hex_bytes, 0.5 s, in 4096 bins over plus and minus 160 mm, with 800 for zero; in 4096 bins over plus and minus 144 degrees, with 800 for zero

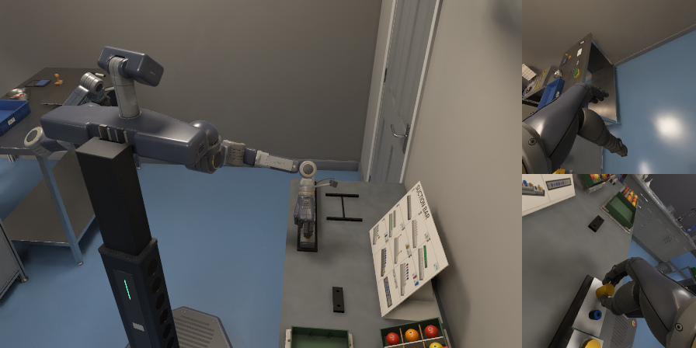R 161 1101 1222, 0 100 -1, -13 -1 -99, 17, tips 15 31 124, 24 64 125, 6 64 125, -10 42 56, -22 42 51. L -701 838 1705, 0 100 0, 25 0 -97, 96, tips 15 12 123, 21 -106 124, 4 -106 125, -13 -107 122, -28 -104 102. Base. Camera 2023, -1 56 83, 100 2 0

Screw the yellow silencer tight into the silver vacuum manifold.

80980C8068057FBB66F8A8008008008008008008008008008008008008008008008088057FC800800800000800800800800800800800800800800800800800800800800800800
